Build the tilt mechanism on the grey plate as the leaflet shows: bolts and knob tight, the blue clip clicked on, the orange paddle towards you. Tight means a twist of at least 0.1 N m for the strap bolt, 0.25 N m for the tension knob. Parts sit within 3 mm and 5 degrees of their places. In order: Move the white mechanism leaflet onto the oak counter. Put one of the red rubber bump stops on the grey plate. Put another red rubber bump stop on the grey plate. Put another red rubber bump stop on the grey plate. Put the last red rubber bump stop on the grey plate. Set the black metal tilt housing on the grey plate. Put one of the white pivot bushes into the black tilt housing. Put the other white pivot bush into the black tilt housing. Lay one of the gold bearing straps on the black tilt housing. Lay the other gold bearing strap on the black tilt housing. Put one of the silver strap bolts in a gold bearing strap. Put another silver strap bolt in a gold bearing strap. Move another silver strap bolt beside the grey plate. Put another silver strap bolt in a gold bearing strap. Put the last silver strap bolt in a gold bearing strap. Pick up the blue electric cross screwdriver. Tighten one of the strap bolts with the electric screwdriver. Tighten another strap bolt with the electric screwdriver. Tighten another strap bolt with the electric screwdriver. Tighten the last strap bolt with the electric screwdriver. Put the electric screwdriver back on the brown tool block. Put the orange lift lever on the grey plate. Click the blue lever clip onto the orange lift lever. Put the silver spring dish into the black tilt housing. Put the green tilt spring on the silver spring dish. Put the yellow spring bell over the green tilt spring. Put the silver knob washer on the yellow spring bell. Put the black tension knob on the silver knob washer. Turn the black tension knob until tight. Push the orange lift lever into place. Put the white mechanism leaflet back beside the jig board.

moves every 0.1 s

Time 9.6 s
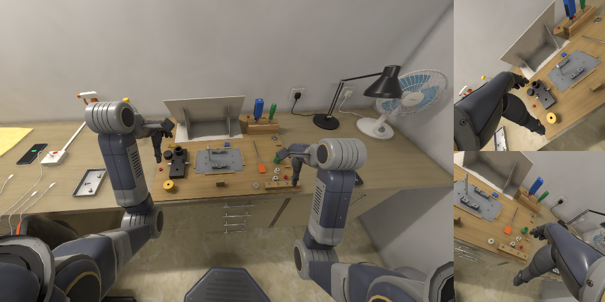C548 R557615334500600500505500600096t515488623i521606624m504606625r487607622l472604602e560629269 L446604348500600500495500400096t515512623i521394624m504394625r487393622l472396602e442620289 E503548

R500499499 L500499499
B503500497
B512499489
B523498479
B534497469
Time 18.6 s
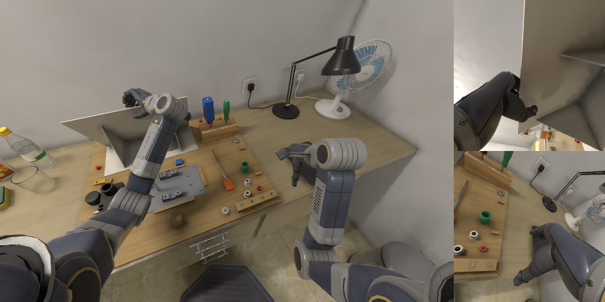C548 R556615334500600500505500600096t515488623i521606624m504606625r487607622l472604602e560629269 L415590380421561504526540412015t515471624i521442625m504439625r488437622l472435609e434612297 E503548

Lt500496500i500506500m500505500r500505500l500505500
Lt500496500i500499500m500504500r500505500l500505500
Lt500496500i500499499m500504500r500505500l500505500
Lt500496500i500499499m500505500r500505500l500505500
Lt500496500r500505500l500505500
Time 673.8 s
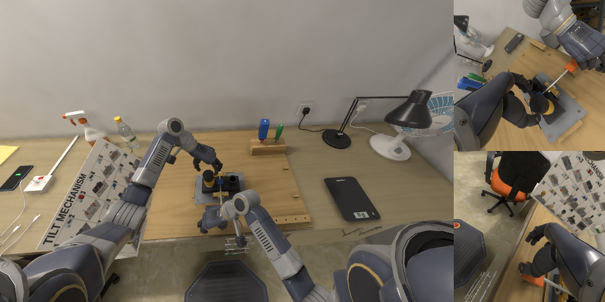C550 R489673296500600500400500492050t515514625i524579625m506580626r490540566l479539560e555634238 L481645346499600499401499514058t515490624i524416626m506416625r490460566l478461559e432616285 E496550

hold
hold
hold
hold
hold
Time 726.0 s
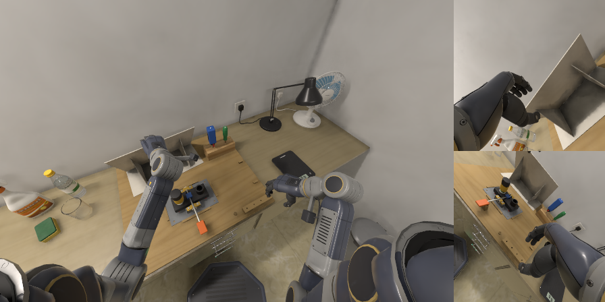C550 R548643314500600500424500565050t515514625i524579625m506580626r490540566l479539560e550634240 L429628356451583529528546416050t515486624i521421626m504420625r488420622l473418609e435632253 E496550

done
